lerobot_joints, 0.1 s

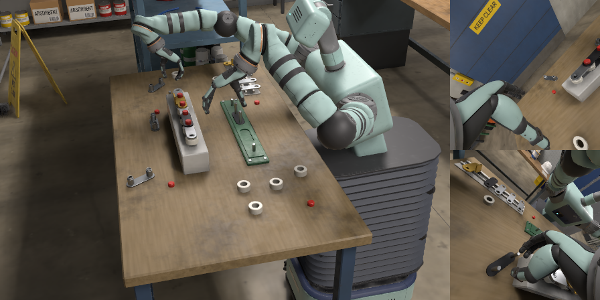R joints 130 50 -128 37 -101 160 -47, 612 -316 112, 11 -3 -99, -94 31 -12, 29, tips 13 18 105, 20 61 105, 6 60 105. L joints 118 85 -48 106 136 -126 94, 516 260 268, 0 0 -100, -100 0 0, 81, tips 13 10 103, 18 -89 104, 3 -90 105. Torso joints 105. Base. Camera 729 1522 936, -14 -84 -53, -98 19 -4
{"right_j1.pos": 130.0, "right_j2.pos": 50.4, "right_j3.pos": -127.8, "right_j4.pos": 37.0, "right_j5.pos": -101.4, "right_j6.pos": 159.9, "right_j7.pos": -46.7, "right_grip.pos": 36, "right_thumb_x.pos": 12.9, "right_thumb_y.pos": 18.4, "right_thumb_z.pos": 104.5, "right_index_x.pos": 20.1, "right_index_y.pos": 60.5, "right_index_z.pos": 105.2, "right_middle_x.pos": 5.8, "right_middle_y.pos": 60.0, "right_middle_z.pos": 105.1, "left_j1.pos": 117.7, "left_j2.pos": 85.3, "left_j3.pos": -48.2, "left_j4.pos": 106.3, "left_j5.pos": 136.0, "left_j6.pos": -126.0, "left_j7.pos": 94.2, "left_grip.pos": 100, "left_thumb_x.pos": 12.7, "left_thumb_y.pos": 10.3, "left_thumb_z.pos": 103.3, "left_index_x.pos": 17.8, "left_index_y.pos": -89.0, "left_index_z.pos": 104.3, "left_middle_x.pos": 3.4, "left_middle_y.pos": -89.5, "left_middle_z.pos": 105.2, "t1.pos": 105.0, "forward.pos": 0.0, "left.pos": 0.0, "turn_left.pos": 0.0}

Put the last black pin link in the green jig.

{"right_j1.pos": 125.4, "right_j2.pos": 51.0, "right_j3.pos": -122.5, "right_j4.pos": 34.3, "right_j5.pos": -99.4, "right_j6.pos": 154.1, "right_j7.pos": -38.0, "right_grip.pos": 36, "right_thumb_x.pos": 13.0, "right_thumb_y.pos": 18.2, "right_thumb_z.pos": 104.5, "right_index_x.pos": 20.1, "right_index_y.pos": 60.2, "right_index_z.pos": 105.2, "right_middle_x.pos": 5.8, "right_middle_y.pos": 60.1, "right_middle_z.pos": 105.0, "left_j1.pos": 117.7, "left_j2.pos": 85.3, "left_j3.pos": -48.2, "left_j4.pos": 106.3, "left_j5.pos": 136.1, "left_j6.pos": -126.0, "left_j7.pos": 94.2, "left_grip.pos": 100, "left_thumb_x.pos": 12.7, "left_thumb_y.pos": 10.3, "left_thumb_z.pos": 103.3, "left_index_x.pos": 17.8, "left_index_y.pos": -89.0, "left_index_z.pos": 104.3, "left_middle_x.pos": 3.4, "left_middle_y.pos": -89.5, "left_middle_z.pos": 105.2, "t1.pos": 105.0, "forward.pos": 0.0, "left.pos": 0.0, "turn_left.pos": 0.0}
